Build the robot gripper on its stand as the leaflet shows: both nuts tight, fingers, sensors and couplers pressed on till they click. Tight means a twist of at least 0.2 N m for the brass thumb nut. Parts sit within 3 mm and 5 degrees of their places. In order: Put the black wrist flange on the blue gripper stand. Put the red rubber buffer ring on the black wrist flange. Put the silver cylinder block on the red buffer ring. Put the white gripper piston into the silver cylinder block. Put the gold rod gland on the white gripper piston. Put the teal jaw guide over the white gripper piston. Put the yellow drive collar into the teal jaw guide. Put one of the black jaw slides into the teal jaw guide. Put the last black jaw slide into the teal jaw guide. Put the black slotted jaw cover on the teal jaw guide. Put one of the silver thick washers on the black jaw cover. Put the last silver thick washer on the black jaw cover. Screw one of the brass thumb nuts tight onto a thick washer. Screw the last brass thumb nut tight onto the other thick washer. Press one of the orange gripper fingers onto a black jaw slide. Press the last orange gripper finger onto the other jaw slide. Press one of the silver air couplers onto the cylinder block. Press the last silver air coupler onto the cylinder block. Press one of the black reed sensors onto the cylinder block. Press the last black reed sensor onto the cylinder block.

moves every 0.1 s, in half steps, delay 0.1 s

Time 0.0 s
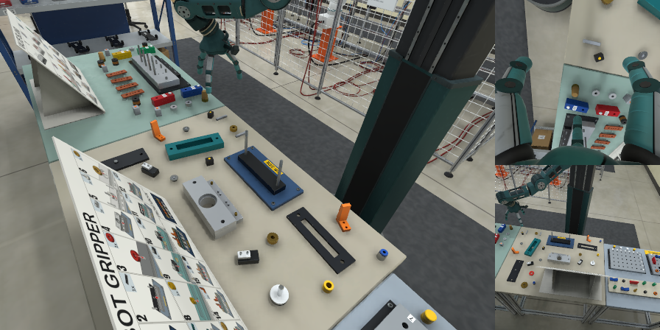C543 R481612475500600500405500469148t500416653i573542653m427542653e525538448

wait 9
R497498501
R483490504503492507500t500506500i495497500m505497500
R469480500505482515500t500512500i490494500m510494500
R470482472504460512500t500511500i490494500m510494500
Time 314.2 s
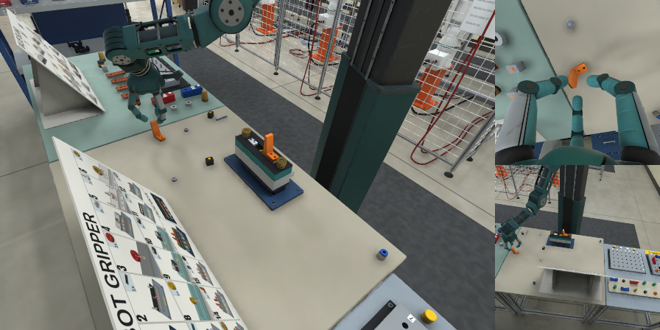C543 R437623428500600500480500402035t500474652i523513652m478513652e495543417

R498532499
R498526499
R500514500
R500504500
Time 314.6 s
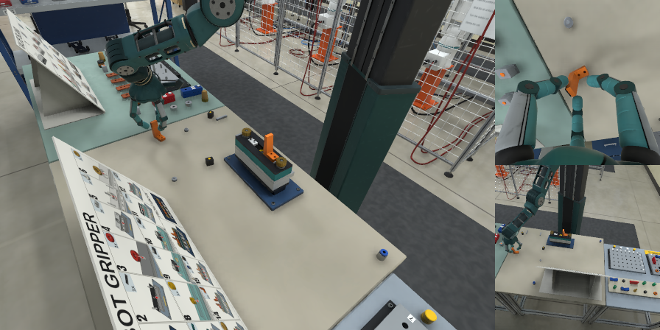C543 R437628428500600500480500402035t500474652i523513652m478513652e491539416

hold
hold
hold
Rt500502500i498499500m502499500
Rt500508500i494496500m507496500
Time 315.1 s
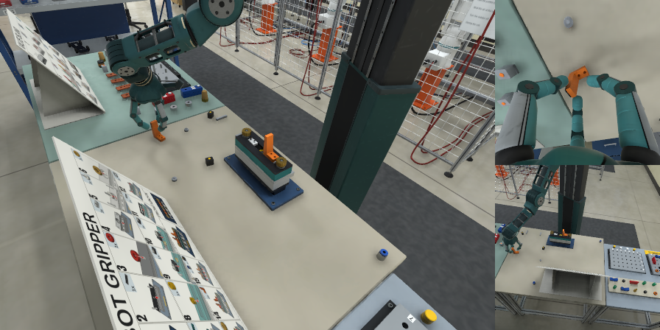C543 R437628428500600500480500402034t500475652i522513652m478513652e491539416

Rt500511500i490494500m510494500
Rt500511500i490494500m510494500
Rt500502499i497498498m503498498
Rt500506496i495497496m509495494
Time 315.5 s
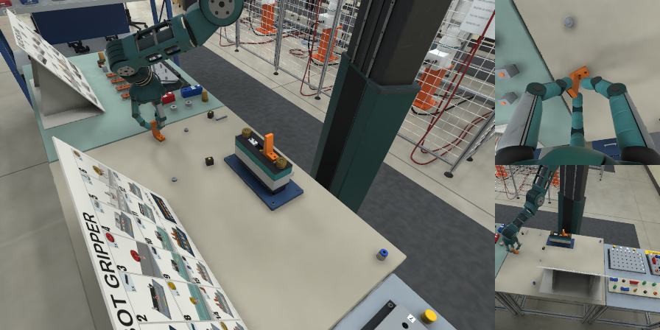C543 R437628428500600500480500402018t500482654i513507652m483510654e491539416

Rt500511493i490494492m515491490
hold
Rt500513494i492495496m516491492
Ri497498499
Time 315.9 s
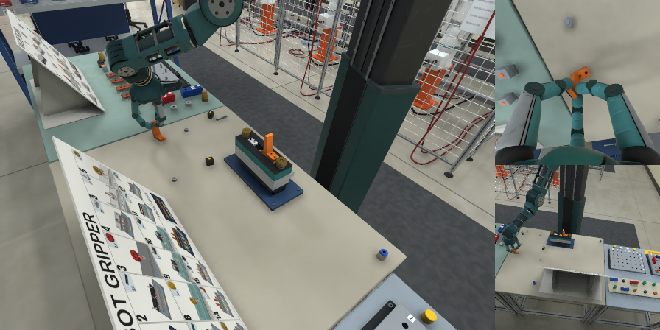C543 R437628427500600500480500402010t500482652i503502645m484509652e491539416

hold
hold
R500492500
R500482500
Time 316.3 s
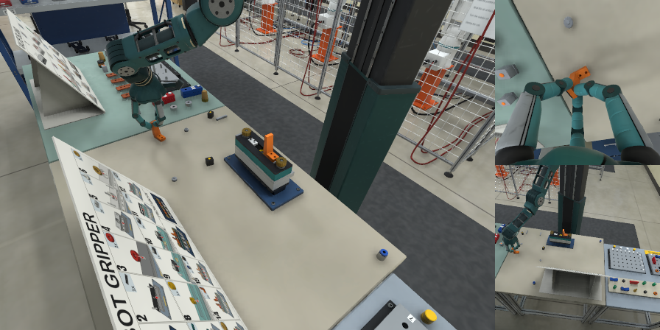C543 R437627428500600500480500402009t500482652i502501645m484509652e492540416

R502470501
R502464501
R500476500
R500492500
